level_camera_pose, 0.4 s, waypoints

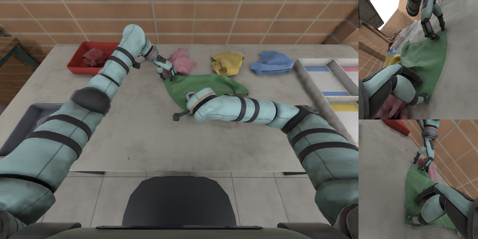R 43 433 278, 0 100 5, -11 -5 99, 26, tips 12 20 104, 17 59 105, 3 58 105. L -57 433 448, 5 100 0, -100 5 8, 23, tips 12 -21 104, 17 -56 105, 3 -58 105. Base. Head 0 49. Camera 446, 0 89 46, 100 0 0
R511608320500600505489495599026t500500500i500500500m500500500 L486608362505600500400505508023t500500500i500500500m500500500 B500500500 E500500

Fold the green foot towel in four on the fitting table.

R511610321500600505489495599000t503525492i500484495m500491497 L487610362505600499400505508000t503477493i500515495m500510497
